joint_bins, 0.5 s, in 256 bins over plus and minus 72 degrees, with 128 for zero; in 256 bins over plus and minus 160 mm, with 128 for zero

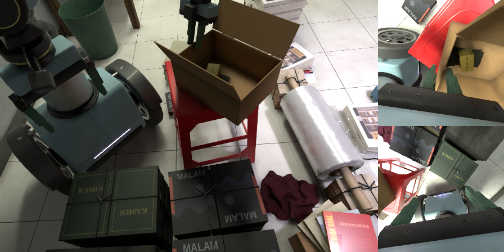R joints 101 19 -111 108 -85 71 -94, 380 -41 652, 0 0 -100, 0 -100 0, 110. L joints -10 60 -4 114 74 -83 110, 306 366 526, 0 -30 -95, 100 -2 1, 24. Torso joints 8. Camera 767 -70 979, -46 35 -82, 72 69 -11

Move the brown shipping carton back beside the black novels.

128 128 128 128 128 128 128 255 130 123 122 124 122 131 126 49 128
